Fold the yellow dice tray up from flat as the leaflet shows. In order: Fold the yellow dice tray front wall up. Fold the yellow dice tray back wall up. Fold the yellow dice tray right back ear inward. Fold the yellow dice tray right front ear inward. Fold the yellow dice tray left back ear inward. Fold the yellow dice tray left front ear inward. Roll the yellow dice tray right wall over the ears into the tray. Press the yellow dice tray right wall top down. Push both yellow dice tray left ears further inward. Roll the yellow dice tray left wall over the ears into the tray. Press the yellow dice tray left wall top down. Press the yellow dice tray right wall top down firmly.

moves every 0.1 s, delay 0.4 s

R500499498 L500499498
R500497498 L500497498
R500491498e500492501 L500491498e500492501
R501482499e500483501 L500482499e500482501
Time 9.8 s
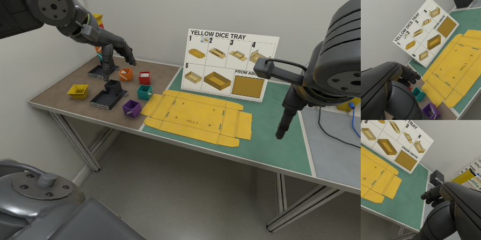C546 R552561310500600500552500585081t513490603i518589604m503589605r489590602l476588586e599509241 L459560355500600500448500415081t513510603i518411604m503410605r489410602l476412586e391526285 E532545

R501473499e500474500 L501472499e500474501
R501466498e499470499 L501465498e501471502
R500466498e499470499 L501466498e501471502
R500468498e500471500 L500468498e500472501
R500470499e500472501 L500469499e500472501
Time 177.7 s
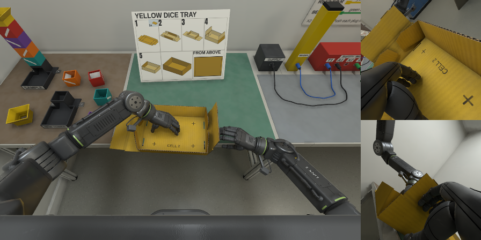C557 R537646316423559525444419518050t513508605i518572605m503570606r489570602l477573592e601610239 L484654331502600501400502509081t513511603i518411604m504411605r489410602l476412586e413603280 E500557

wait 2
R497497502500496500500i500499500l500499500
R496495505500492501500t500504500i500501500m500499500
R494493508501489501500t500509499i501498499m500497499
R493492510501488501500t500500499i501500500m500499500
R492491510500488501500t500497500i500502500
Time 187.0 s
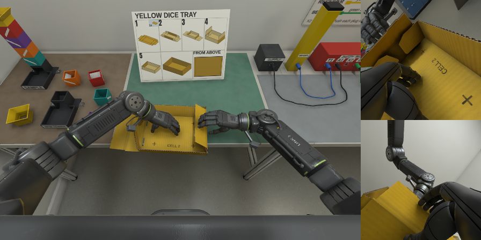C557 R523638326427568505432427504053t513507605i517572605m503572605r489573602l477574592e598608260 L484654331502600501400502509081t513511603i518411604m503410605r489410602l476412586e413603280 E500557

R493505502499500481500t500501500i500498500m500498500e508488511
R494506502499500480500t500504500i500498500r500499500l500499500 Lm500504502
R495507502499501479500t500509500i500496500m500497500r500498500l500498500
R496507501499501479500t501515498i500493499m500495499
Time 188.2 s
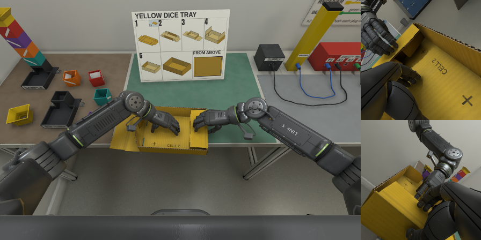C557 R521642327467594503406467505040t513516604i518567605m503570605r489564602l477566592e602598270 L484654332502600501400502509081t513511603i518411604m503411606r489410602l476412586e413603280 E500557

Rt500507499i500495500
Rt500508499i500494500m500495500
Rt500507499m500496500
Rt500505499i500496500r500497500l500499500 Lm501504501
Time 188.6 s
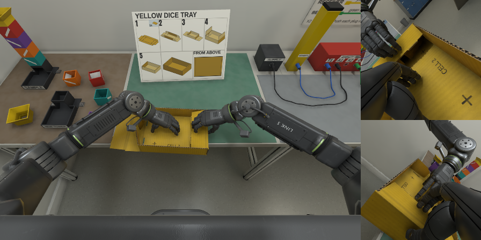C557 R521644327481598502402481506039t513515604i518566605m504567604r489563602l477563592e602596274 L484654332502600501400502509081t513511603i518411604m503410606r489410602l476412586e413603281 E500557

Rt500504500
Rt500503500i500497500m500497500
Rt500502500
Rt500501500i500498501
Rm500498501
Rt499501500i500499500
hold
Rt499500500
Lm501505501
hold
Rt500502500
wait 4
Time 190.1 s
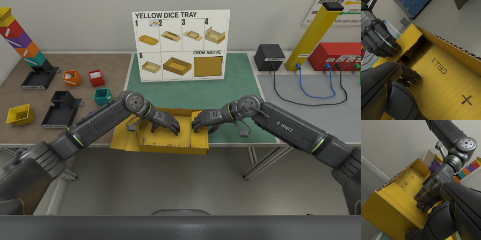C557 R521644327481598503402481505039t513514605i518565605m504567605r489561603l477561592e602596275 L484654332502600501400502509081t513511603i518411604m503410605r489410602l476412586e414603280 E500557

hold
Rt500501499 Lm501506502
hold
Rt500501500
Rt500502500i499498500
Rt500505500i499497500m500497500
Rt500504500
hold
Rt500502500i500498500m500498500
Rt500501500 Lm501506502
hold
Ri500499500
Rt500501500
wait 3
R502504499499500504500
R503501499499500509500t500501500r500500499l500501500
R503498499500500514500t500497500i500502501m500501501r500504500l500506500
R503495499500500516500r500506500l500508500
R503493499501500517500t500493500i500506500m500504500r500510500l500508500
R504494499501500518500t500497500i499502500m500502500r500505500
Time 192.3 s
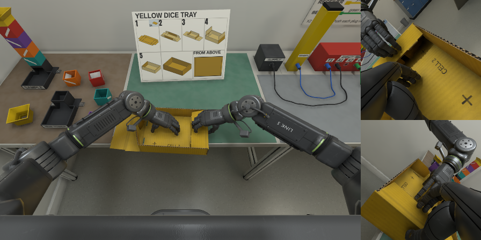C557 R521644327480598503402480505039t513514605i518565605m504567605r489561602l477561592e602596274 L484654332502600501400502509081t513511603i518411604m503410605r489410602l476412586e414603280 E500557

R504494500501500519500t500495500i500505500m499505500r500506500l500504500
R504495500501500518500i500503500m499505500r500503500
R503496500501500514500
Rl500501500
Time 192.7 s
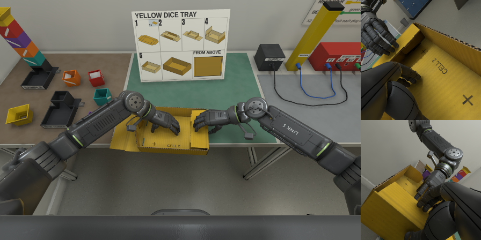C557 R521642326465594503406465505045t513511605i518568606m504569605r489568602l477569592e603598270 L484654331502600501400502509081t513511603i518411604m504410605r489410602l476412586e413603280 E500557

Rl500502500
Lm500506502
hold
Rm501499500
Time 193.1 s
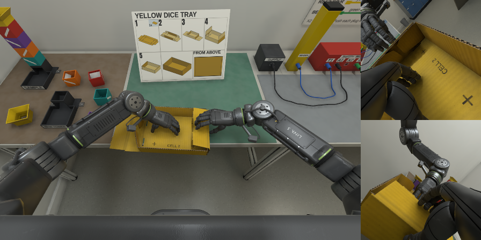C557 R522640327447585503415447504054t513506605i518572606m503574605r489573602l477573592e602601265 L484654331502600501400502509081t513511603i518411604m504410605r489410602l476412586e413603280 E500557

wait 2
R499500499m500498500
R498500499
hold
Rm500498500
hold
Lm500505501
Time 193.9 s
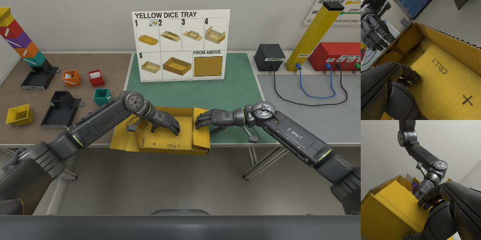C557 R522640327446584504416446504055t513506605i518573606m504574605r489573602l477575592e602602265 L484654331502600501400502509081t513511603i518411604m504411606r489410602l476412586e413603280 E500557

hold
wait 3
Rm501498501
hold
hold
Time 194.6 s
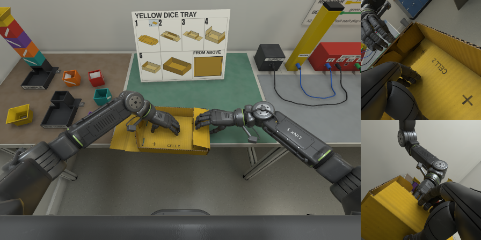C557 R522640326446584504416446504054t513506605i518573606m503573605r489573602l477575592e602602265 L484654331502600501400502509081t513511603i518411604m503410605r489410602l476412586e413603280 E500557

Rm500499500
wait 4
Rm500500499
R499501500499500497500t500501500m500499499r500498500l500498500
R498503500499500492500t500506500i500497500m500498500
R497505500499500487500t500514499i500493500m500496500r500497500l500497500
R496506500499500483500t501521497i499489499m500493499r500495500l500496500
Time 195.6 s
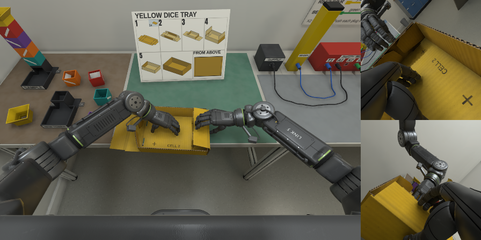C557 R522640326446584504416446504054t513506605i518573606m504572606r489573602l477575592e602602265 L484654331502600501400502509081t513511603i518411604m503410605r489410602l476412586e413603280 E500557

R496506500499500481500t500512499i500495500m500496500 Lm500505502
R497506500499500481500t500506500i500495500m500495500r500494500l500494500
R497507499499500481500t500503500i500497500r500494500l500494500
R497508499499500481500
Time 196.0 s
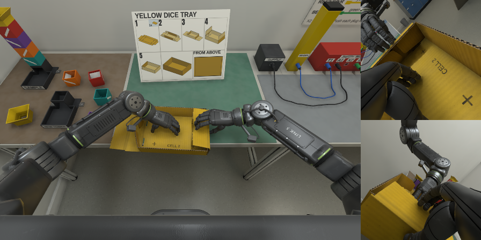C557 R522641327449586503414449505051t513508605i518571606m504572605r489571602l477573592e602601266 L484654331502600501400502509081t513511603i518411604m503410605r489410602l476412586e413603280 E500557

R498509499499500482500t500505499i500496499m500495500r500497500l500497500
R499508499499500483500r500496500l500496500
R500508499499500484500i500497500
R500508499499500484500
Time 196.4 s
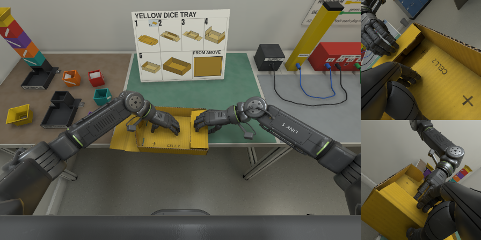C557 R521643327470595502405469505036t513517604i518565606m504567605r489564602l477566592e603597271 L484654331502600501400502509081t513511603i518411604m503411605r489410602l476412586e413603280 E500557

R500507499499500486500t500504500i500497500m500497500l500498500
Rt501504500i500497500m500497500l500498500
Rt501504500m500497500r500499500 Lm500505501
R501503499i500498500r500498500
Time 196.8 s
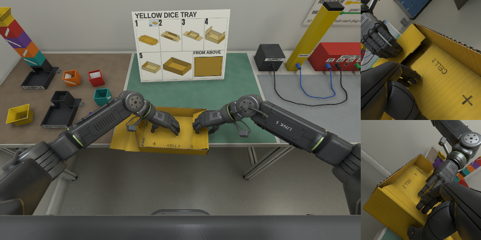C557 R522646327488599501401488506031t513519604i518563605m504564605r489560602l477561592e602594276 L484654331502600501400502509081t513511603i518411604m503410605r489410602l476412586e413603280 E500557

hold
hold
R500502499t500505499i500497499m500496499l500498500
hold
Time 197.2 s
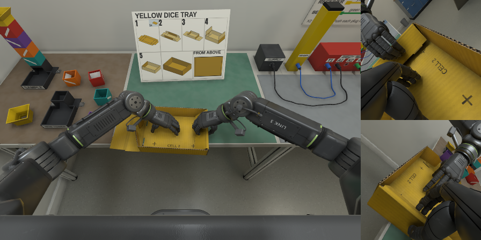C557 R522647327499600501400499506027t513521604i517560605m504562605r489559602l477559592e601593279 L484654331502600501400502509081t513511603i518411604m503410605r489410602l476412586e413603280 E500557

Rt500504499i500497500r500498499 Lm500505502
Rt500503500m500497500
Rt500501500i500499500m500498500r500499500
hold
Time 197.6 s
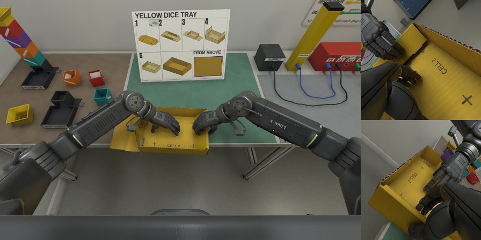C557 R523647327500600501400500506026t513522604i517560605m504561605r489558602l477558592e600593279 L484654331502600501400502509081t513511603i518411604m503410605r489410602l476412586e413603280 E500557

Rt499500500i500501500
Rt500499500m500499500
hold
Rt500499500
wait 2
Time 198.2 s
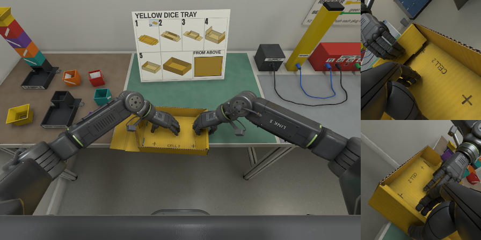C557 R522647326500600501400500506027t513521604i517560605m504560605r489557602l477557592e600593279 L484654331502600501400502509081t513511603i518411604m503410605r489410602l476412586e413603280 E500557

hold
R501503499500500498500t500504500i500498500m500498500
R502504499500500497500t501507499i500496500m500497500r500499500
R502504499l500499500 Lm500506501
R503504499499500498500i500496499m500496499r500498500l500498500
R503505499t500504499
R504505499499500500500t500506499i500495499m500496499r500498499l500498500 Lm500506502
R505505499500500502500t500506498i500495499r500498499
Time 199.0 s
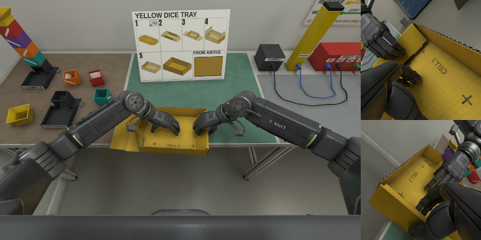C557 R523648327501600501400501506023t513523604i517559605m504559605r489557602l477557592e600593279 L484654331502600501400502509081t513511603i518411604m503410605r489410602l476412586e413603280 E500557

R505504499t500507498i500495499m500496499
R505505499500500502500t500507498i500494499m500496499
Ri500493499m500495499
R504506499t501508498i500492498r501498500
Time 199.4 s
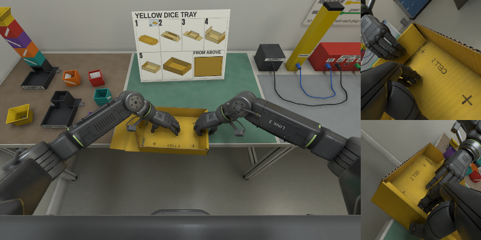C557 R524649326502600500400502506018t513526603i518556605m504557605r489556602l476554592e600593279 L484654331502600501400502509081t513511603i518411604m503410605r489410602l476412586e413603280 E500557

Rt501509498i500491498m500494499r501497500
R504506499t501510497m500494498 Lm501507502
Rt501511497i499490497m500493498
Rt501512496r500496499 Lm501508502
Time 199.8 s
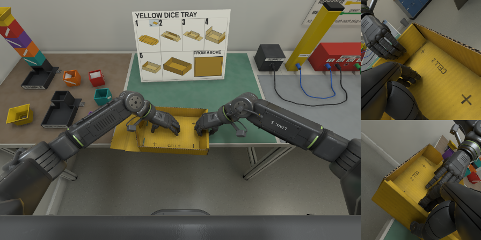C557 R524649327500600501400500505017t513527603i518557605m504557605r489556602l476554592e601593278 L484654331502600501400502509081t513511603i518411604m503409605r489410602l476412586e414603280 E500557

Rt501513496i499489497
Rt501514495m500492498
Rt502515495i500488497
hold
Rt502517494i500487496m500491497r500496499 Lm501509502
hold
Rt502519492i499485495r500495499
hold
Rt502521491m501490497
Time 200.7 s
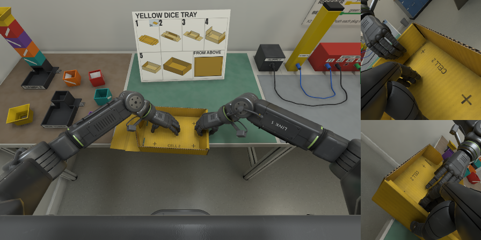C557 R524649327499600501400499505016t513528603i518556605m503557605r489556602l476554592e601594278 L484654331502600501400502509081t513511603i518411604m503409605r489410602l476412586e414603280 E500557

hold
Rt503522490i500484495r501495499
hold
Rt503523489i500483494m500489496r501494498
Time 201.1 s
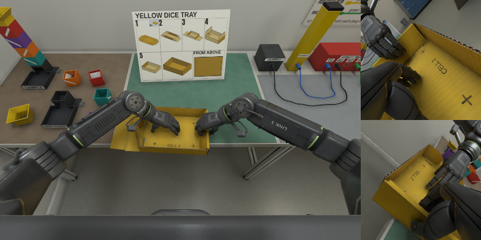C557 R524649327499600501400499505015t513529603i517556604m503557605r489555602l476554592e601594278 L484654332502600501400502509081t513511603i518411604m503410605r489410602l476412586e414603280 E500557

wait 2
R503504500499500501500
R503502499499500503500
R504501499500500506500 Lm501509501
R503500499500501507500
R503499499500501509500
R503498499500501509500 Lm500509502
Lt499499500
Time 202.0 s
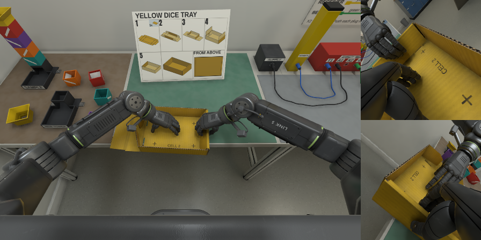C557 R524649327498600501400498505014t513529603i517555604m503556605r490555601l476554592e601594278 L484654331502600501400502509081t513511603i518411604m503410605r489410602l476412586e414603280 E500557

hold
hold
hold
hold
